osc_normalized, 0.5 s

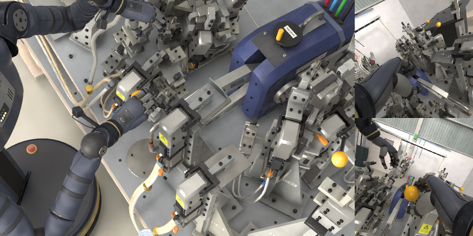R 475 123 766, 13 64 -75, 59 56 58, 59, tips 15 14 125, 21 88 125, 4 89 125, -12 89 121, -27 89 109. L 468 345 801, 31 -5 -95, -94 -16 -29, 36, tips 15 -21 124, 21 -72 125, 4 -73 125, -13 -73 121, -28 -75 110. Camera 693 -550 2157, -6 42 -91, 98 19 2

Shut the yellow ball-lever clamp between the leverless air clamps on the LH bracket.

[-0.053, -0.364, 0.450, -0.004, 0.009, -0.048, -0.41, 0.000, -0.011, -0.002, 0.000, 0.000, 0.000, 0.000, 0.000, 0.000, 0.000, 0.000, 0.000, 0.000, 0.000, 0.000, 0.000, -0.002, 0.000, 0.000, 0.000, -0.001, 0.24, 0.000, 0.000, 0.000, 0.000, 0.000, 0.000, 0.000, 0.000, 0.000, 0.000, 0.000, 0.000, 0.000, 0.000, 0.000]
